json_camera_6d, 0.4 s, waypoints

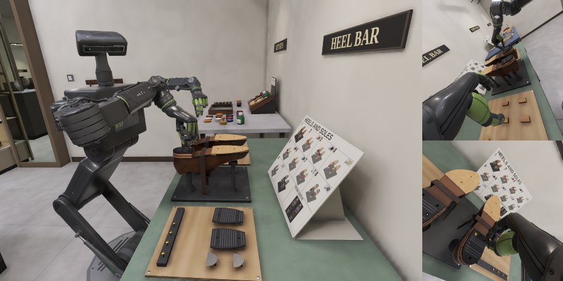R -86 7 818, 3 99 16, 100 -1 -10, 1, tips 15 38 124, 24 55 125, 6 54 125, -10 41 63, -21 39 57. L -68 -146 1225, 13 99 -1, -22 4 97, 67, tips 15 -6 124, 24 -88 126, 7 -87 126, -10 -41 66, -22 -39 59. Base. Camera 1285, -4 -95 -32
{"right": {"position": [-0.086, 0.007, 0.818], "rotation": [0.096, -0.157, 0.983, 0.995, -0.010, -0.099], "gripper": 0.001, "thumb": [0.015, 0.038, 0.124], "index": [0.024, 0.055, 0.125], "middle": [0.006, 0.054, 0.125], "ring": [-0.010, 0.041, 0.063], "little": [-0.021, 0.039, 0.057]}, "left": {"position": [-0.068, -0.146, 1.225], "rotation": [-0.966, 0.122, -0.226, -0.223, 0.040, 0.974], "gripper": 0.067, "thumb": [0.015, -0.006, 0.124], "index": [0.024, -0.088, 0.126], "middle": [0.007, -0.087, 0.126], "ring": [-0.010, -0.041, 0.066], "little": [-0.022, -0.039, 0.059]}, "base": [0.000, 0.000, 0.000]}

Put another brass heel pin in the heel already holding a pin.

{"right": {"position": [-0.085, 0.012, 0.820], "rotation": [0.096, -0.156, 0.983, 0.995, -0.009, -0.098], "gripper": 0.000, "thumb": [0.015, 0.040, 0.124], "index": [0.023, 0.054, 0.125], "middle": [0.006, 0.054, 0.125], "ring": [-0.010, 0.041, 0.063], "little": [-0.021, 0.039, 0.057]}, "left": {"position": [-0.067, -0.145, 1.225], "rotation": [-0.966, 0.122, -0.226, -0.223, 0.040, 0.974], "gripper": 0.066, "thumb": [0.015, -0.007, 0.124], "index": [0.024, -0.088, 0.126], "middle": [0.007, -0.088, 0.126], "ring": [-0.010, -0.041, 0.066], "little": [-0.021, -0.040, 0.059]}, "base": [0.000, 0.000, 0.000]}
